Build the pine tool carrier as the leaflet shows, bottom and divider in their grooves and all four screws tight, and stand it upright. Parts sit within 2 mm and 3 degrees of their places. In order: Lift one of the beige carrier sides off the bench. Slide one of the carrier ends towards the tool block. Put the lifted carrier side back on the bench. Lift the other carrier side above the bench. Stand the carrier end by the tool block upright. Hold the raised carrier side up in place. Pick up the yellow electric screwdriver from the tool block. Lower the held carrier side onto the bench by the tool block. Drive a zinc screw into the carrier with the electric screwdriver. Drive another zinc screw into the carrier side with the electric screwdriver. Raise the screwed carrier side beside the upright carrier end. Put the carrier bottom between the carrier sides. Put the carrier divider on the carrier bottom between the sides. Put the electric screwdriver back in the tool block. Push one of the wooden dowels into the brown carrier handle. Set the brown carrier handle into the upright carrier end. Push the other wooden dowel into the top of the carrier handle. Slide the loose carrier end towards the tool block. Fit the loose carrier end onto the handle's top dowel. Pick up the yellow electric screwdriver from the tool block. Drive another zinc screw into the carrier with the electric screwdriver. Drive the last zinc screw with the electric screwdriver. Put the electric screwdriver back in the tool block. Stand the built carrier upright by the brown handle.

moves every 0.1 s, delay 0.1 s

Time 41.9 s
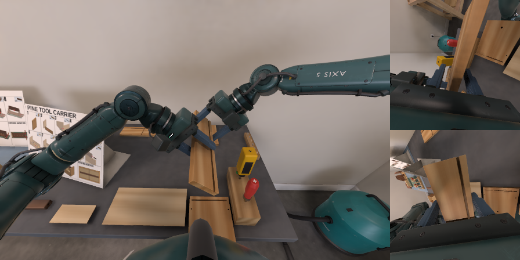C539 R507573335433574500574567498075e603514291 L512575315575567498433575498045e408574298 E502539

hold
hold
hold
L500500501500500501460
L500500501500500501460
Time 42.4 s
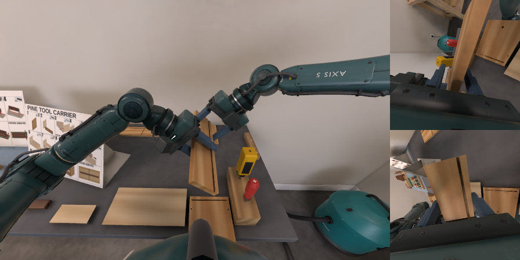C539 R507573335433574500574567498075e603514291 L513576315575567498433575498045e408574298 E502539

L500500500500500500460
L500500500500500500466
hold
L500500500
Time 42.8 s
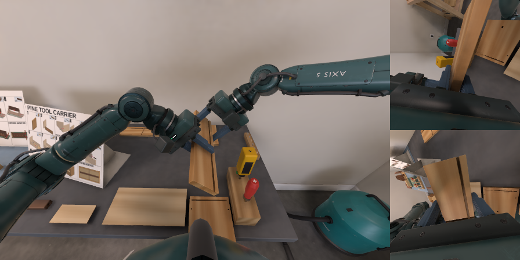C539 R507573335433574500574567498075e604515291 L513576315574567498433574498016e408574298 E502539

hold
hold
hold
hold
R500500500500500499530
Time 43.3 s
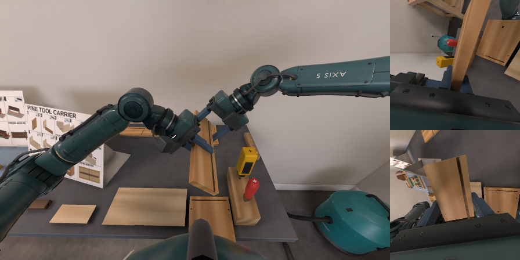C539 R507573335432574500574568498075e603515291 L513576315575566498434575498015e408574298 E502539

hold
hold
R501501500
hold
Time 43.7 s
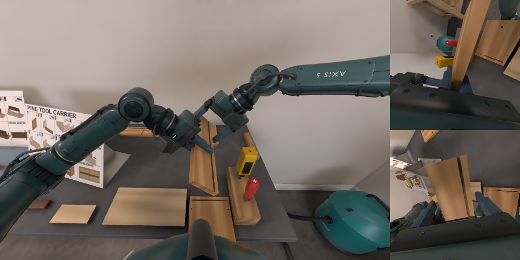C539 R507573335433574500574567498103e603515291 L513576315574567498433574498015e408574298 E502539

hold
hold
hold
R501498500 L499500500
R503496500 L498502500
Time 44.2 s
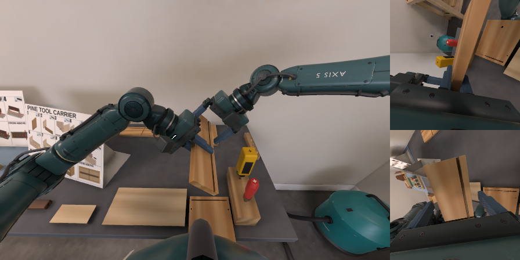C539 R507573335433574500574567498105e603515290 L513576315574567498433574498015e408574298 E502539

R507491500 L497504500
R511488500 L495505500
R516484499 L492507501
R519482498500499499500 L489509503501500502500
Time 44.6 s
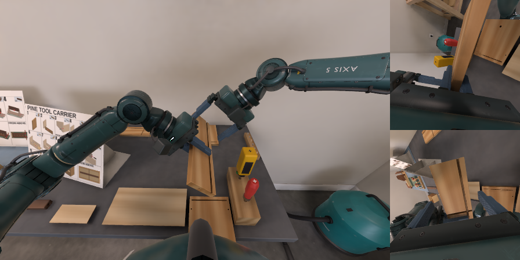C539 R512569335433574500574567498105e607514287 L510578316574567498433574498015e406575296 E502539

R521482497501497498500 L487511505501500505500
R523484496501496497500 L484513509500500508500
R525489493502494496500e510495487 L480514513500500512500
R526492491503492494500 L477515515501500514500
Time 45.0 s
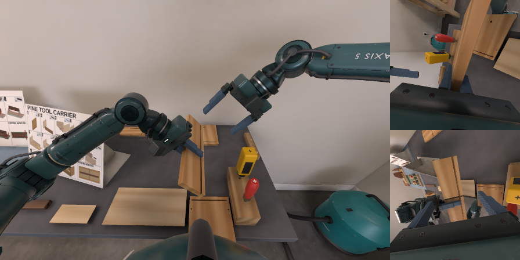C539 R522562333436577498577564504105e611512282 L503584319566575499425566498015e404573295 E502539

R525496489503491492500 L476515516501500516500
R524498488503490491500 L476516517501500517500
R524498488503490491500 L476516518501500517500
R524499487503490491500 L476516518501500517500
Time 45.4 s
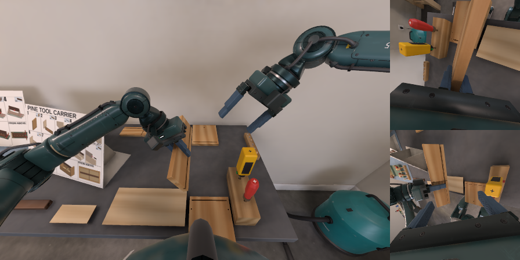C539 R533561329447584494582554518105e615511277 L493591326546589499411546499015e404569298 E502539

R524499487504490491500 L476515519501500517500
R524499488504489491500 L476515519501500517500
R524498488503489491500 L476514519501500517500
R524498488503490491500 L475515519501499516500
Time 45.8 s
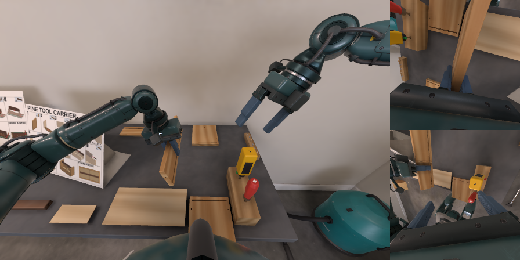C539 R543560323459591491585541534105e618511273 L482598335523597500403523500015e407565301 E502539

R525499488504490491500e506497487 L477517519501500514500
R525499488504490491500 L481520520501500512500
R525499489503490491500 L485524521501500509500
R526499490503489491500 L488529521500500506500
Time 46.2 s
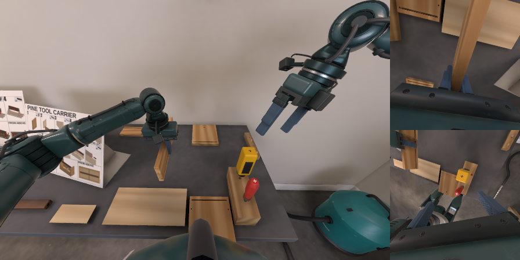C539 R554559319473596492583528549105e621510267 L473607343505600501400505499015e409564303 E502539

R525498489503489491500 L491534521500500503500
R525498489503490491500 L494536521
R525498489504490491500 L495535519e507508501
R525498489504490492500 L496533517
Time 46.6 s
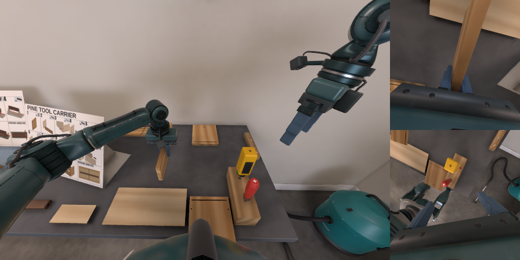C539 R565558314487599494577514562105e624512262 L470622352502600500400502500015e413568303 E502539

R523497490503490492500e507502486 L498529514
R520498491503491492500 L499526509
R517498492502493494500 L499520505
R514499494501495495500 L499514502
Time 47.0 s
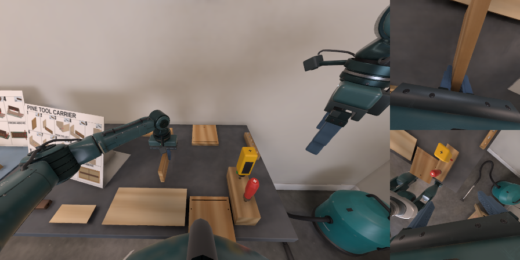C539 R574557310498600498569503572105e627513257 L469633356502600501400502499015e416572303 E502539

R509499496501497497500 L500509500
R505499498501498498500 L500505500
hold
L500500500
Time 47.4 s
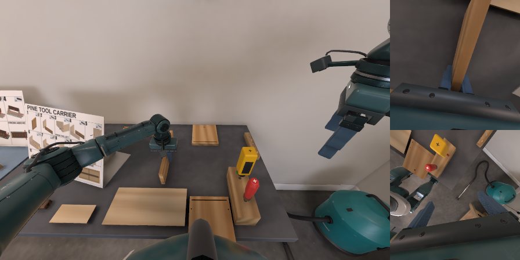C539 R576557309501600499567500575105e628514255 L469636356502600501400502499015e416573303 E502539

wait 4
L501500501
hold
L500501500
hold
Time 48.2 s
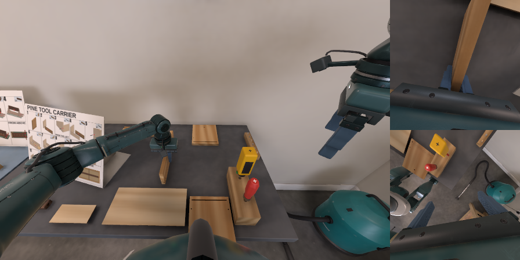C539 R576557309501600499567500575105e628514255 L469636357502600501400502499015e417573303 E502539

L499502500
L500502500
L500502499
L500502499
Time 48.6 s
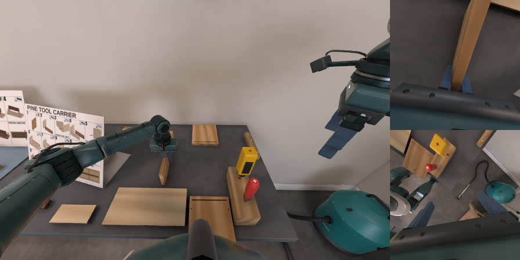C539 R576557309501600499567500575105e628514255 L469637356502600501400502499015e417573303 E502539

L500503500
L500503500
L500503500
L499502499
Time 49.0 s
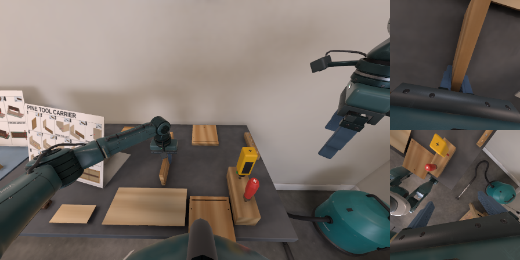C539 R576557309501600499567500575105e628514255 L469639356502600501400502499015e417574303 E502539

L499502499
L499502500
L500503500
hold
L500500500500500500500
hold
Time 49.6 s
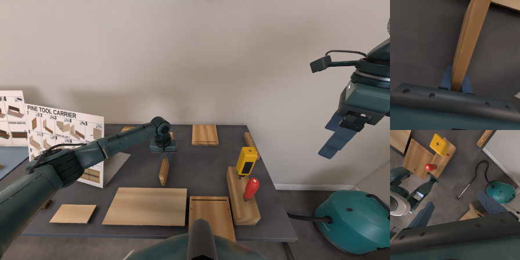C539 R576557309501600499567500575105e628514255 L469639356502600500400502499015e417574303 E502539

hold
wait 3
L500500500500500500530
hold
hold
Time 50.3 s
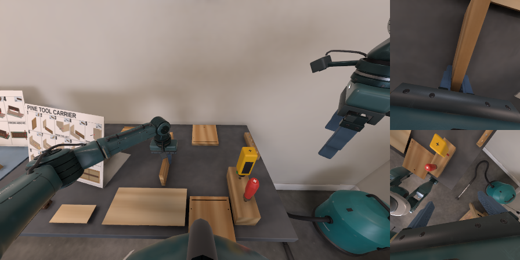C539 R576557309501600499567500575105e628514255 L469639356502600500400502499025e417574303 E502539

hold
hold
hold
hold
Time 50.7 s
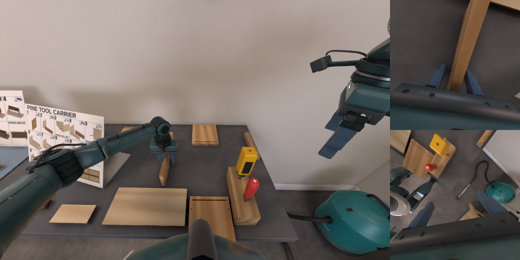C539 R576557309501600499567500575105e628514255 L469639356502600500400502499045e417574303 E502539

hold
L500498500
L500495500
L500489500501500501500
L500484499
L500478500500500500500
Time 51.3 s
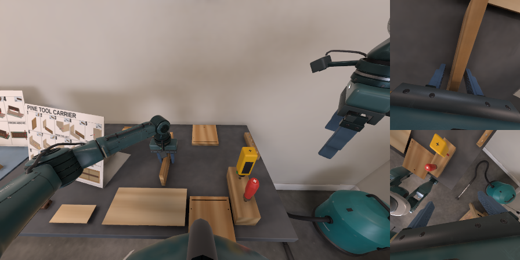C539 R576557309501600499567500575105e628514255 L469636356501600501400501499045e416573303 E502539

L500474500
L500472499
L500472496
L498471491
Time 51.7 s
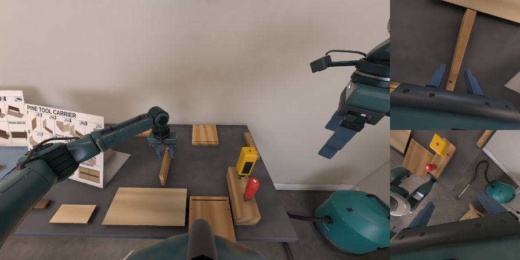C539 R576557309501600499567500575105e628514255 L469624356502600501400502499045e414568304 E502539

L497470486
L496469479
L495468473e482487494
L494469470
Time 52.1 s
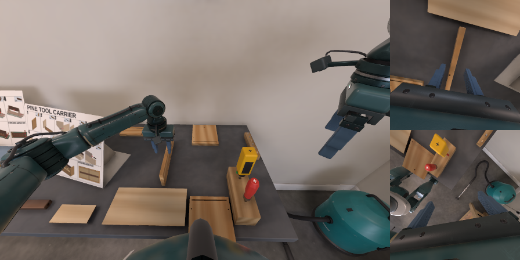C539 R576557309501600499567500575105e628514255 L467611348502600501400502499045e408564302 E502539

L492469469500501500500
L490472466499502500500e478482491
L489475463499503500500e476478489
L486479461499504500500e474477485
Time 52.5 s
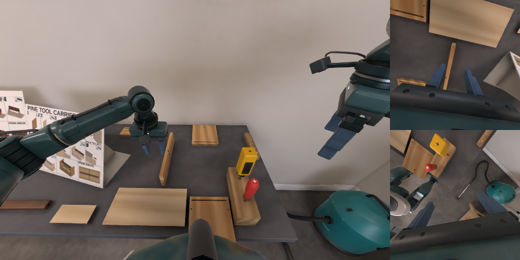C539 R576557309501600499567500575105e628514255 L464598334502600501400502501045e398557298 E502539

L484484459499504501500
L484487459499505501500
L485488460499506500500e478491479
L484488461499506500500
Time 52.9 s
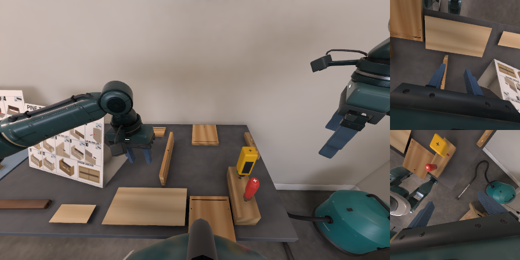C539 R576556309501600499567500575105e628514255 L457591317501600501400501508045e388551289 E502539

L484488462499505500500
L487490467499504500500
L489492474499503500500
L492494483499503500500
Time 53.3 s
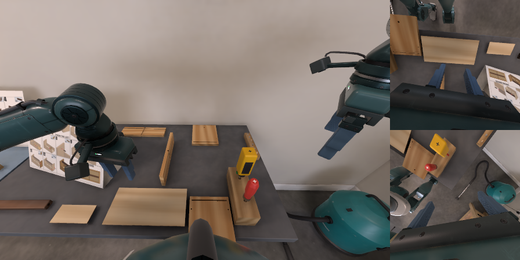C539 R576557309501600499567500575105e628514255 L451587302501600501401501515045e381549281 E502539

L495497490
L498499495
L500500499500500500500
hold
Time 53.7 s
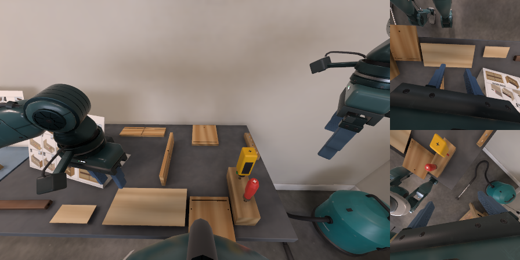C539 R576557309501600499567500575105e628514255 L449586298501600501402501517045e379548279 E502539

hold
L500500500
B501502504
B503504509
B503504509
hold
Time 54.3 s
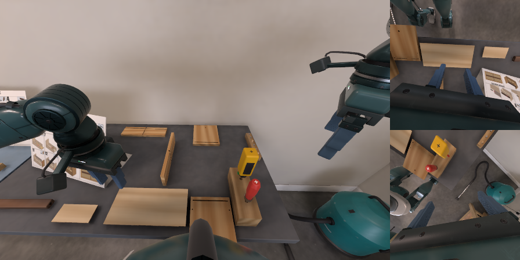C539 R576557309501600499567500575105e628514256 L449586298501600501402501517045e379548279 E502539

B500501502
B501501503
B502502505
B502503506
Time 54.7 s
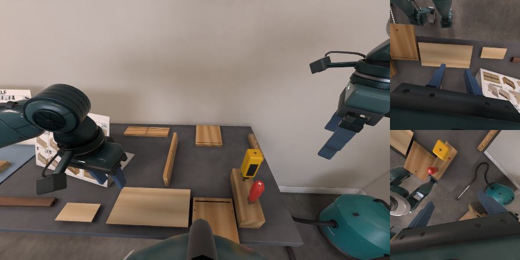C539 R576557309501600499567500575105e627514256 L449586298501600501402501517045e379548279 E502539

B502503508
B503504510
B504505512
B504506513
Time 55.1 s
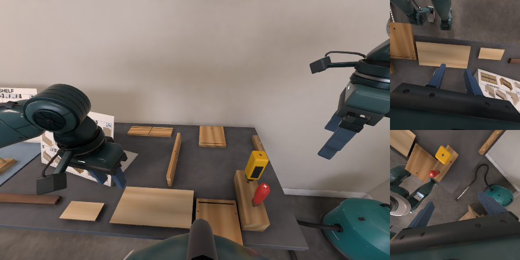C539 R576557309501600499567500575105e627514256 L449586298501600501402501517045e379548278 E502539

B504506514
B504506515
B505506515
B505507516
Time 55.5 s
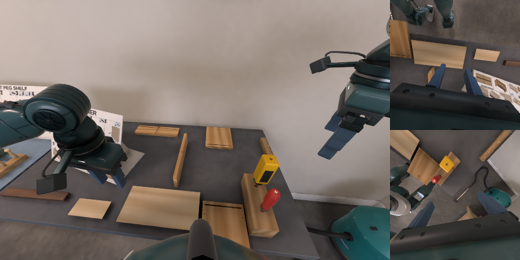C539 R576557309501600499567500575105e627514257 L449586298501600501402501517045e379548278 E502539

B505508517
B505508518
B505507518
B505507518
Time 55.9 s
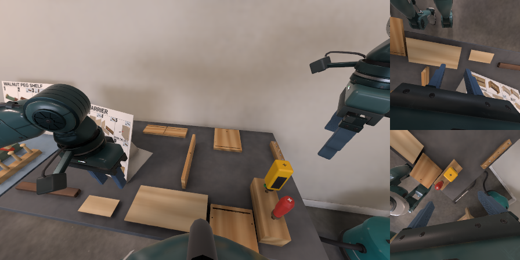C539 R576557309501600499567500575105e627514257 L449586298501600501402501517045e379548278 E502539

B506508517
B506508517
B505507517
B504507517
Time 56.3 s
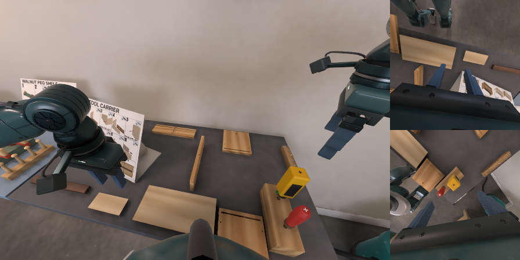C539 R576557309501600499567500575105e628514256 L449586298501600501402501517045e379548278 E502539

B504507516
B505506515
B505506513
B504505512
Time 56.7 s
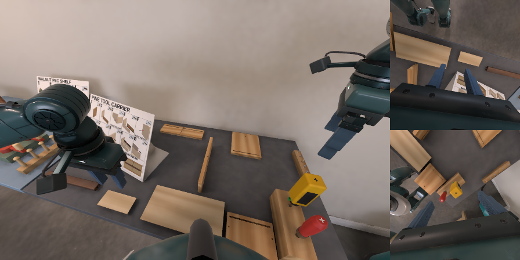C539 R576557309501600499567500575105e628514256 L449586298501600501402501517045e379548278 E502539

B503505511
B503504510
B502504508
B502503506
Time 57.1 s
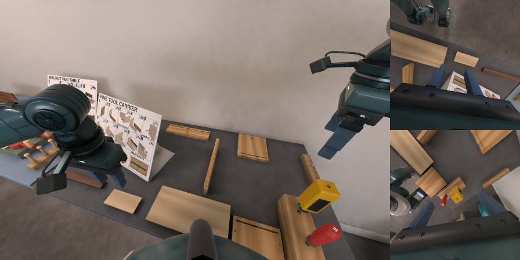C539 R576557309501600499567500575105e628514256 L449586298501600501402501517045e379548278 E502539

B501502505
B501501504
hold
hold
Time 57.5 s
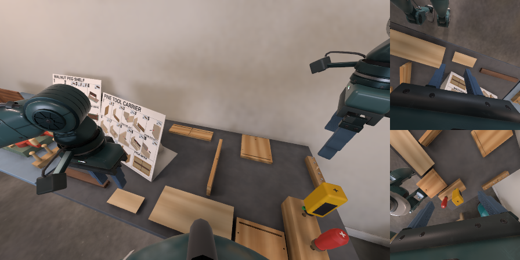C539 R576557309501600499567500575105e628514255 L449586298501600501402501517045e380548279 E502539

hold
B501501501
B501501502
B501501503
B501501503
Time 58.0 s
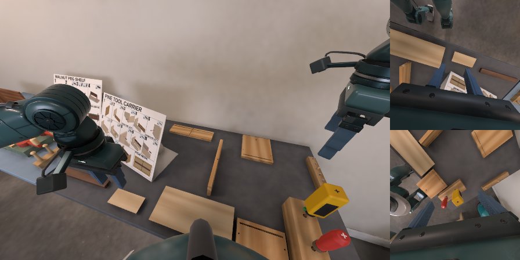C539 R576557309501600499567500575105e628514255 L449586298501600501402501517045e380548278 E502539

B501502504
B501502504
B501502505
B502502505
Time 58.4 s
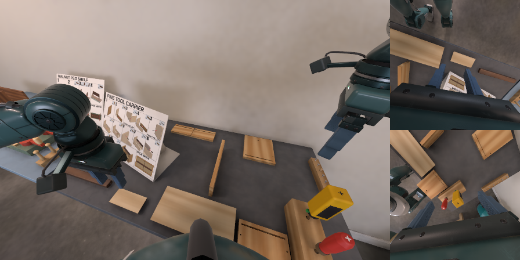C539 R576557309501600499567500575105e628514256 L449586298501600501402501517045e379548278 E502539

B502502506
B502503506
B502503507
B502503507
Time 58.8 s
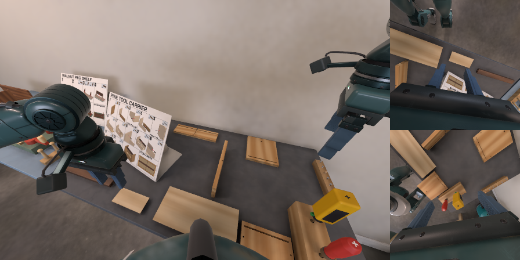C539 R576557309501600499567500575105e628514256 L449586298501600501402501517045e379548278 E502539

B502503508
B502504508
B503504508
B503503508
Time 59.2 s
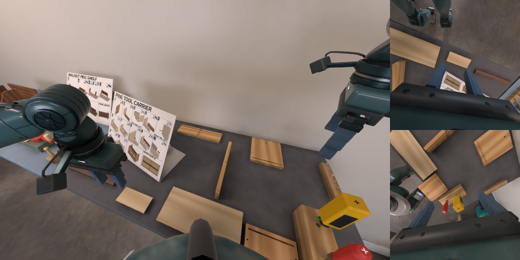C539 R576557309501600499567500575105e628514256 L449586298501600501402501517045e379548279 E502539

B503503509
B502504509
B502504509
B503504509
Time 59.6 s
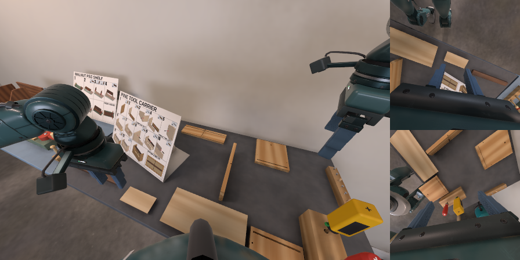C539 R576557309501600499567500575105e627514256 L449586298501600501402501517045e379548278 E502539

B503504509
B503504509
B503504509
B503504509
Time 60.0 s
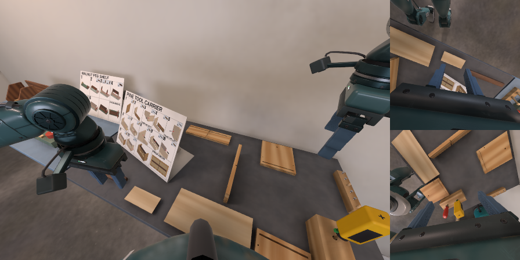C539 R576557309501600499567500575105e628514256 L449586298501600501402501517045e379548278 E502539

B502504509
B502503508
B503503508
B503503508
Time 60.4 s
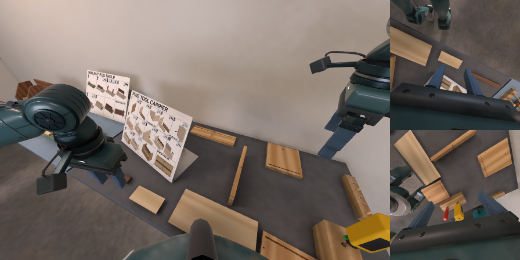C539 R576557309501600499567500575105e628514256 L449586298501600501402501517045e379548279 E502539

B503504508
B502504508
B502503508
B502503507
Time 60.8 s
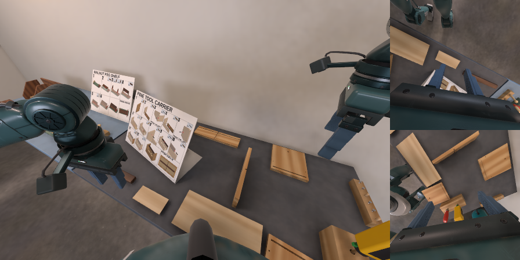C539 R576557309501600499567500575105e628514256 L449586298501600501402501517045e379548278 E502539

B502503506
B502503506
B502502506
B501502505
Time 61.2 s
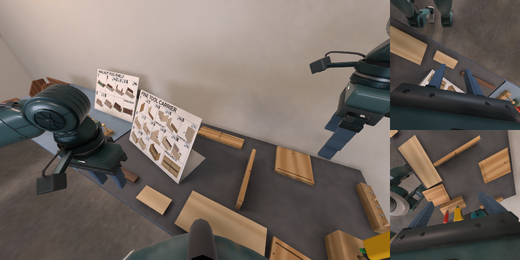C539 R576557309501600499567500575105e628514256 L449586298501600501402501517045e379548278 E502539

B501502505
B501502504
B501501503
B501501503
